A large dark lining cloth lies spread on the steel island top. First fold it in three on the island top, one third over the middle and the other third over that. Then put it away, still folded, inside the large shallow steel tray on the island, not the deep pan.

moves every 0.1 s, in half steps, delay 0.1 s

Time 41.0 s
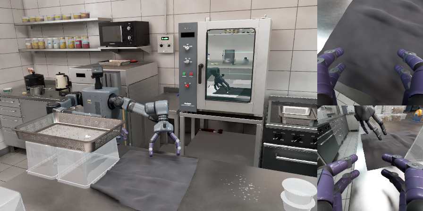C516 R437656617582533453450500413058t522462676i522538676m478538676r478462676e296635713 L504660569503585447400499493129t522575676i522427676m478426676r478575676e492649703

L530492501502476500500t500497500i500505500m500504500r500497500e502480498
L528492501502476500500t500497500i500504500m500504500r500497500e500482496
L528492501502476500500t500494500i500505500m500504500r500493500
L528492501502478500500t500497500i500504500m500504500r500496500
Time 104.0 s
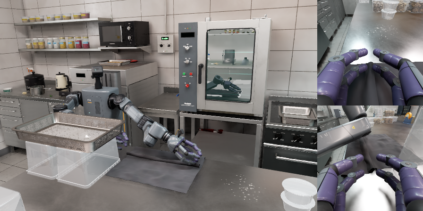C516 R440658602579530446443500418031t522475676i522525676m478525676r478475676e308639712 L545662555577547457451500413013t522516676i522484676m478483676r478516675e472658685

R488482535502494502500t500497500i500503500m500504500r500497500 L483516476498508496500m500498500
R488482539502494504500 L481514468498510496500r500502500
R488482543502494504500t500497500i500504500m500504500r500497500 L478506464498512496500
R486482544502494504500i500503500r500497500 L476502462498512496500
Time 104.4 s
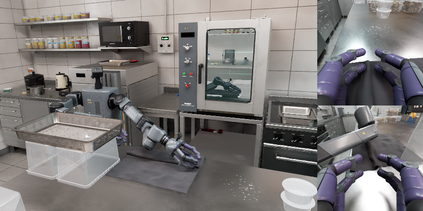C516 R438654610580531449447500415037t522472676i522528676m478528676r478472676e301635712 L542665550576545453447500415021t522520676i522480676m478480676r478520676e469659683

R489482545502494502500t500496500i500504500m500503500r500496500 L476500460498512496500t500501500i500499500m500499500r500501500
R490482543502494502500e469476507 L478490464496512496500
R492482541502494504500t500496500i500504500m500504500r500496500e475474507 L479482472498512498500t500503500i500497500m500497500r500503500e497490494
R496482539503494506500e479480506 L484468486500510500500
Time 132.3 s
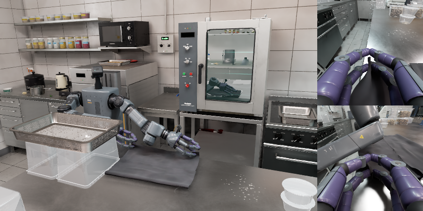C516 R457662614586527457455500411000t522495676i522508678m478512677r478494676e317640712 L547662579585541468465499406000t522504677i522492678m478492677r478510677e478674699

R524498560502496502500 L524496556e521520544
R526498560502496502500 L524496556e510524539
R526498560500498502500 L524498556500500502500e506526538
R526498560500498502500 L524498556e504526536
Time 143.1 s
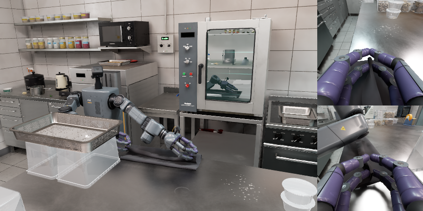C516 R447661599579527445443500418001t522489676i522510676m478512676r478489675e318644712 L541661565579547460455500411000t522504677i522492678m478492677r478510677e478664692

Rr500499500
Rt500497500i500503500m500503500r500498500
Rr500499500
Rm500502500
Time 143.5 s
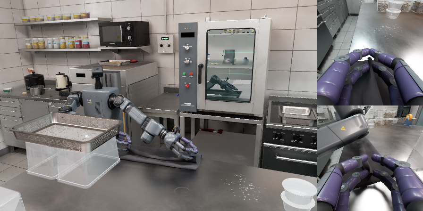C516 R447661599579527445443500418008t522486676i522513676m478513676r478486676e318644712 L541661565579547460455500411000t522504677i522492678m478492677r478510677e478664692

hold
Rt500498500i500502500m500502500r500497500
Ri500502500
Rr500498500
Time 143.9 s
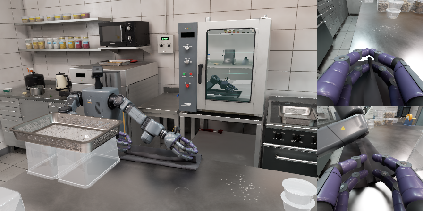C516 R447661599579527445443500418012t522484676i522515676m478515676r478484676e318644712 L541661565579547460455500411000t522504677i522492678m478492677r478510677e478664692

hold
Rt500497500i500503500m500503500r500498500
hold
Rt500498500
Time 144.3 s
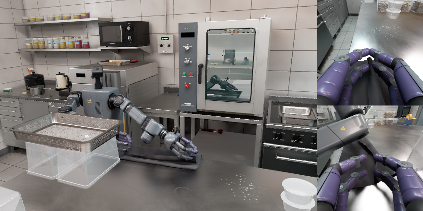C516 R447661599579527445443500418017t522482676i522518676m478518676r478482676e318644712 L541661565579547460455500411000t522504677i522492678m478492677r478510677e478664692

hold
R498500498t500499500i500502500m500502500r500498500 L502498500
R495502494500502500500 L508500497
R491506489t500498500i500502500m500502500r500498500 L514500495
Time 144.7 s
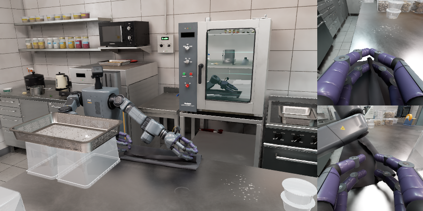C516 R447661599579527445442500418021t522480676i522520676m478520676r478481676e318643712 L542661565579547460455500411000t522504677i522492678m478492677r478510677e477664692

R486508483500504500500 L519500490
R484508482r500499500 L521500490
R486508485500504500500 L515500492
R491504491 L510500495
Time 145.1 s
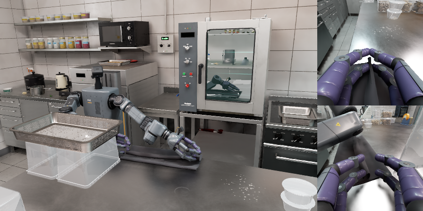C516 R444663595578527443441500420024t522479676i522521676m478521676r478479676e319644712 L546661562579547460455500411000t522504677i522492678m478492677r478510677e476662690

hold
hold
L500498502
hold
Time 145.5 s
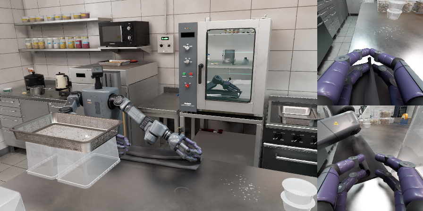C516 R444663594577527442440500420024t522479676i522521676m478521676r478479676e319645712 L547661562579547460455500411000t522504677i522492678m478492677r478510677e475662689

hold
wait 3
R496494504t500499500i500501500m500501500r500499500 L498498496
R493490511500498500500r500498500 L495498494t500472483i500543472m500540474r500460475
R490486517t500499500i500501500m500501500 L493498493i500542473m500539475
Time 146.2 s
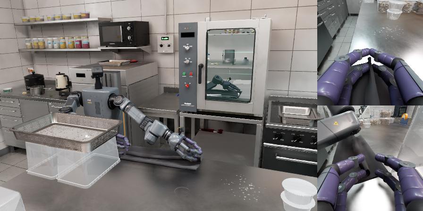C516 R443663595577527442440500420024t522478676i522521676m478521676r478479676e318645712 L547661562579547460455500411000t522504677i522492678m478492677r478510677e475662689

R490482521500496500500t500499500i500501500m500501500 L495498492i500543472m500540474r500459475
R490482521t500499500i500501500m500501500 L498498496t500479488i500533480m500531482r500468482
R490482519500498502500t500499500i500501500m500501500r500499500 Lt500492495i500516492m500515493r500484493
R490486519502498502500t500499500i500501500m500501500 Lt500510499i500495498m500495499r500504499
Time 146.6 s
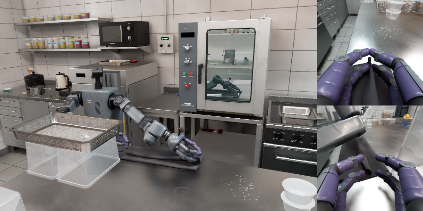C516 R441660598578527444441500419026t522477676i522523676m478523676r478477676e313645712 L546661560579547460455500411000t522504677i522492678m478492677r478510677e473661687

R492486521502496502500t500499500i500501500m500501500r500499500 Lt500503499i500500498m500501498r500498498
R490486519m500501500 Lt500509500i500491499m500492499r500506499
R490486519500498502500t500498500i500502500m500502500r500498500e476486500 L498500500t500504500i500495500m500494499r500504499
R490486521500496502500 L498502496500502498500t500509500i500491500m500489500r500510500
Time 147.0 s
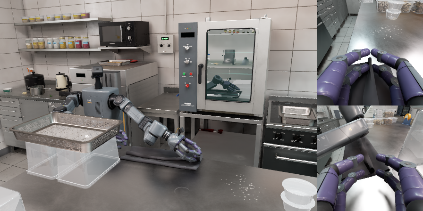C516 R439657603579529445443500418029t522476676i522524676m478524676r478476676e308643712 L546661560579547460455500411002t522511676i522490676m478489676r478511676e474661688

R491484525502496502500t500497500i500503500m500503500r500497500 L495506492t500503500i500496500m500496500r500504500
R487484531502496502500 L490512485500504498500t500505500i500495500m500496500r500505500
R486484536502496504500t500497500i500504500m500504500r500497500 L484514478498508498500m500499500r500502500
R482484540502496504500 L481512470498510496500e496500496
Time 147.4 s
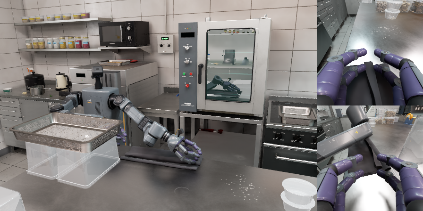C516 R437654608579530447445500417034t522473676i522526676m478526676r478473676e302641713 L545663558578546458453500412017t522518676i522482676m478481675r478519675e473661687

R480486544502496504500t500497500i500504500m500503500r500497500 L480506466498510496500
R480490544502496504500m500502500r500497500 L478502464498512498500i500499500
R480490544505496506500t500497500i500503500m500503500r500496500 L476498462498512498500t500501500i500498500m500498500r500502500
R480490544505496506500t500497500m500503500 L481488470498512498500
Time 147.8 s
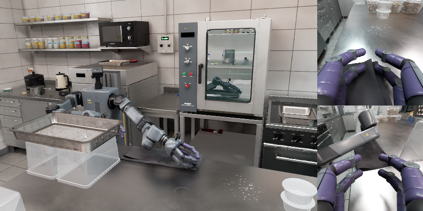C516 R433651617580533450447500415041t522470676i522530676m478530676r478470676e293640714 L540665551576544452446500416021t522520676i522480676m478480675r478520675e470661685

R482488544502496504500t500497500i500503500m500503500r500497500e467480507 L482480478500510498500t500503500i500497500m500496500r500503500
R486488540502496504500t500497500i500503500m500503500r500497500e473480507 L487464489500508500500
R487486533502496504500t500497500i500503500m500503500r500497500 L490456497502508504500t500503500i500497500r500503500
R491490525502498504500 L494462503
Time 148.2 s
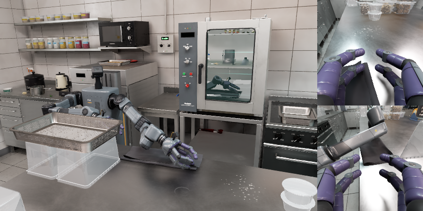C516 R429649627580537452449500414048t522466676i522534676m478533676r478467676e286637716 L536661545573543447441500420026t522523676i522477676m478477675r478523676e468659682

R496492517502498504500 L496474502500502502500
R499496508 L498488500
hold
hold
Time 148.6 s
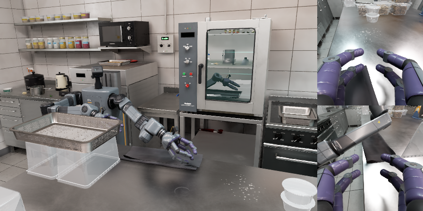C516 R428647631579540454450500414052t522464676i522535676m478535676r478465676e284635717 L536655546570545445439500421030t522525676i522475676m478476676r478525676e468657682

L498498500
hold
Lt500507500i500493500m500493500r500506500
Lt500515500i500485500m500484500r500515500
Lt500522500i500478500m500477500r500522500
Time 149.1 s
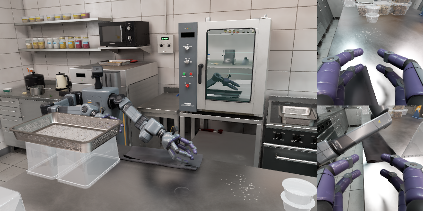C516 R428647631579540454450500414052t522464676i522535676m478535676r478465676e284635717 L535655545570545445439500421037t522529676i522472676m478473676r478528676e468657682

Lt500525500i500474500m500474500r500526500
Lt500526500i500473500m500473500r500527500
Lt500526500i500473500m500473500r500527500
Lt500523500i500473500m500473500r500527500
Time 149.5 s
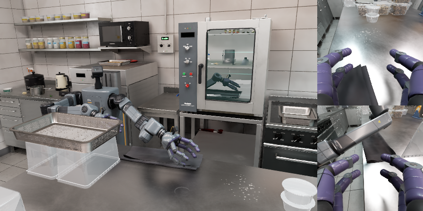C516 R428647630579540454450500414052t522464676i522535676m478535676r478465676e284635717 L535655545570545445439500421101t522561676i522441677m478441676r478559676e468657682

Lt500520500i500476499m500476499r500524499
Lm500485499
Lt500507500
R498500500 Lt500499500i500503500m500504500r500496500
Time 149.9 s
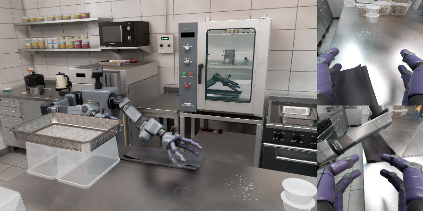C516 R428647630579540454450500414052t522464676i522535676m478535676r478465676e284635717 L535655545570545445439500421151t522585676i522413676m478413675r478587676e468657682

R490500503500504500500 L494500505502504502500t500488499i500513500m500513500r500487500
R481498506502510502500t500499500i500501500m500501500r500499500 L485498512504510502500t500492499m500512500r500488500
R465494514504518504500 L472494523506518503500t500497499i500504500m500505500r500495500
R450492519504526504500t500498500i500502500m500502500r500498500e467508513 L461494532507524505500t500501500i500501500
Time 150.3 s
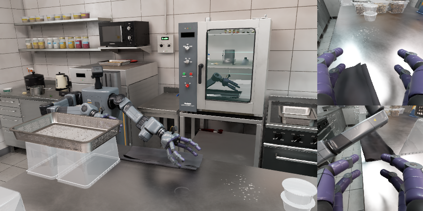C516 R425647631576541450445501416053t522464676i522536676m478536676r478464676e282636717 L533655547567547443435501424132t522576676i522425676m478425676r478575676e470658684

R440494520505530506500e463506516 L454492537509528507500t500499500i500499500e556514557
R436494521505532506500i500502500m500502500r500498500e467504515 L448492538511532509500t500501500i500501500m500501500r500499500e552506553
R436494521507534505500t500499500e473498513 L448492538513532509500m500501500r500499500e539506548
R436494519507536507500t500499500i500502500m500502500r500498500e477492510 L448494538513532509500i500499500m500499500r500501500e528510539
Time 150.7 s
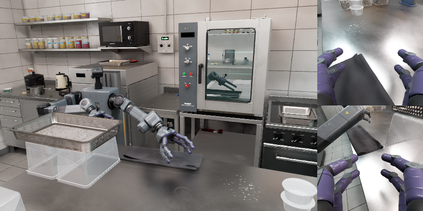C516 R411646635562546436428501431056t522462676i522537676m478537676r478462676e275638721 L522654554551554433420502441134t522577676i522424676m478425676r478575676e482662696

R436494519507536507500t500499500e483486510 L448494538511532509500t500502500i500496500m500495500r500505500
R436494521507534507500t500498500m500502500e485484508 L448494538511532509500t500500501i500497500m500497500r500503500
R434494521507534505500r500499500e483480508 L450498537513534507500t500503500i500495500m500495500r500505500
R434496521507536505500i500502500r500499500e490498505 L450502537513534505500t500501500i500499500m500499500r500502500e503508510
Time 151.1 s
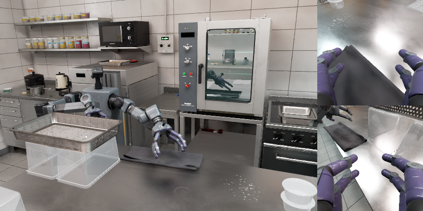C516 R396645639542551425412501452059t522461676i522539676m478539676r478461676e270636723 L510653562531561427408501462139t522579676i522421676m478421676r478579676e486666703

R436500523504536504500e500532500 L450510537513532505500t500503500i500497500m500496500r500504500e497524514
R436500523504534504500t500499500m500501500r500498500e508554499 L450514537510534503500t500501500i500499500m500499500r500501500e495528513
R436500523504534504500e514562499 L452518537510534503500t500503500i500497500m500497500r500503500e497524514
R436500525504536502500t500499500m500501500e520560498 L452514537512534501500m500499500r500501500e497518512
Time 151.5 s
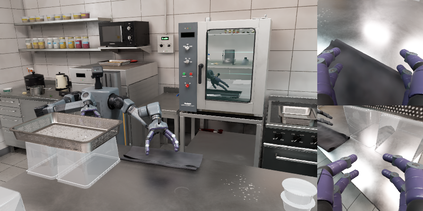C516 R381644644521554419403501475062t522460676i522540676m478540676r478460676e268641724 L498655570511567427401502487145t522582676i522418676m478418676r478582676e486672707

R436500525502536502500m500501500e514540499 L452516539512534501500t500503500i500497500m500497500r500503500e497516508
R436500523502536502500t500499500i500501500m500501500r500499500e506514499 L450516537512534501500r500501500
R436500523504536502500m500501500e500500500 L449518535512534501500t500502500i500498500m500497500r500503500
R438502522504534502500e504492498 L453518535510534501500
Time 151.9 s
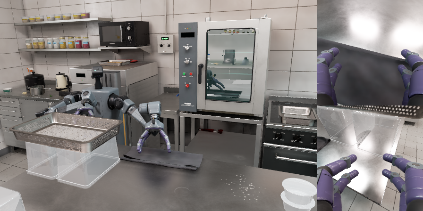C516 R367644649500556417400501501063t522459676i522541676m478541676r478459676e270650725 L487659579494573432401502512151t522586676i522414676m478414676r478585676e485676710

R450502519502528504500 L461522530510528501500t500502500i500498500
R463500514502522504500 L472526521508520503500
R479500506502514502500 L483530512504514502500
R492500503 L492532505502508502500
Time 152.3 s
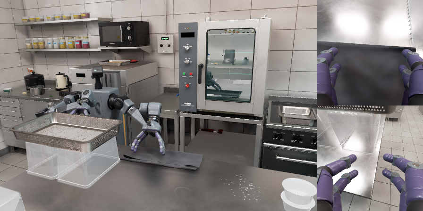C516 R356644653484557420402500520064t522459676i522541676m478541676r478459676e269650725 L479664585481576438405501530151t522588676i522412676m478413676r478587676e484679711

L498526500
L500518500
R500500500 L500510500
hold
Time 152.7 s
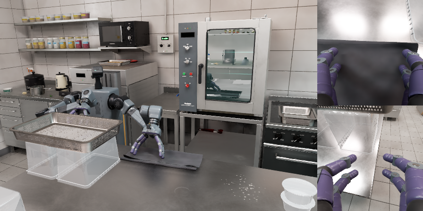C516 R355644653483557420402500521064t522459676i522541676m478541676r478459676e270650725 L478668585479576439405500532151t522588676i522412676m478413675r478588675e483682713

hold
Lm500500501r500500501
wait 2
R502502498
L500508500
hold
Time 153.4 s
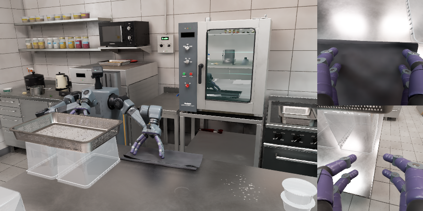C516 R356645653483557420402499521064t522459676i522541676m478541676r478459676e270650725 L478668585479576439405500532151t522588676i522412676m478412676r478588676e483681713

hold
L494508503502502500500
L489508507502504500500r500500499
L480508516500506500500m500501500
L468508521500508500500
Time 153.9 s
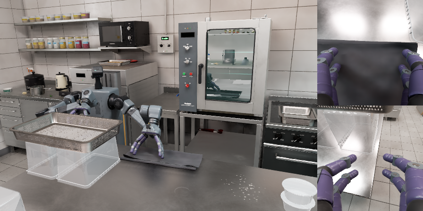C516 R356645653483557420402499521064t522459676i522541676m478541676r478459676e270650725 L477668586478577439406500534151t522588676i522412676m478411676r478587677e483682713

L455508527502508500500m500502500
L445508528502506500500r500502500
L435506531500504500500e492520519
L425506532m500503501
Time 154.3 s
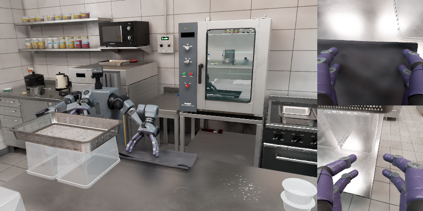C516 R356645653483557420402499521064t522459676i522541676m478541676r478459676e270650725 L468668592476577440408500538151t522588676i522412676m478411675r478587676e481686715

L421508532
L421508532502502500500
L421508532
L421508532
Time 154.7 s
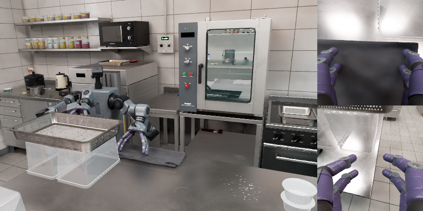C516 R356645653483557420402499521064t522459676i522541676m478541676r478459676e270650725 L452668599475576441408500539151t522588676i522412676m478412675r478588676e479690718

L419508533500502500500m500503501
L419508533e497508508
L419508533
L421508532m500503501
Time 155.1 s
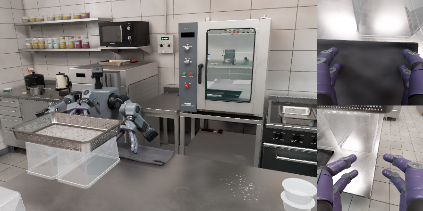C516 R356645653483557420402499521064t522459676i522541676m478541676r478459676e270650725 L436668606475576441408500540151t522588676i522412676m478412675r478588676e477692720

L425508532m500502502
L431508529500502500500
L444508522m500503502
L463508514502502500500
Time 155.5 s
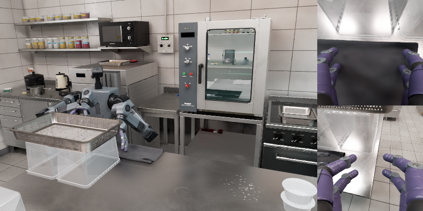C516 R356645653483557420402499521064t522459676i522541676m478541676r478459676e270650725 L420668613474576441408500540151t522588676i522412676m478411676r478588676e477693720

L481508506
Lm500504501
Lr500501499
hold
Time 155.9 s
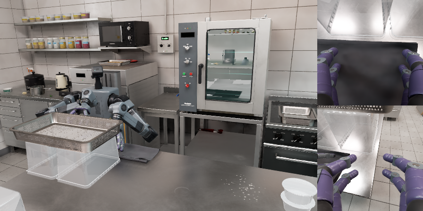C516 R356645653483557420402499521064t522459676i522541676m478541676r478459676e270650725 L415668615474577441409500541151t522588676i522412676m478412676r478587676e476693718

Lt500499500i500502501r500499500
L500500498i500501500
L502490498t500497500i500503500m500505500r500497500
L508476495498500502500t500492503i500511504m500512504r500487504e505488491
L514464495496500502500t500497500i500503500m500501499r500497500
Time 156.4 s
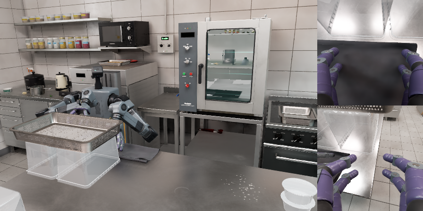C516 R356645653483558420402499521064t522459676i522541676m478541676r478459676e270650725 L416667615474577441409500541151t522585676i522415676m478416677r478585676e476692718

R502500498 L521464490494500503500t500497501i500506502m500505501r500494502
R505502493 L530472483494500503500t500489502i500518503m500517503r500483503
R507504491 L538484478494500503500t500498499i500501499m500501499r500499499
R509504491 L544490477494500503500t500500498i500497497m500498497r500503497
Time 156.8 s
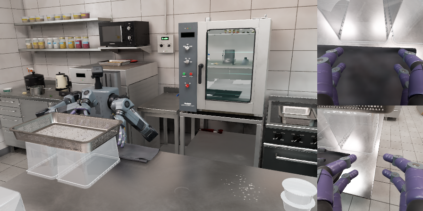C516 R356645652483557420402499521064t522459676i522541676m478541676r478459676e270650724 L421660612472574439409500541128t522576679i522429680m478428679r478571679e477690716

R509502491498498500500 L546492477494500503500t500501498i500494497m500495497r500506497
R507502491 L546492475494500501500t500497499i500500498m500500498r500500498
R507504489 L544492475492500501500t500495499i500503499m500503499r500496499
R509502489500498500500 L544492475492498503500t500494500i500503500m500504500r500496500
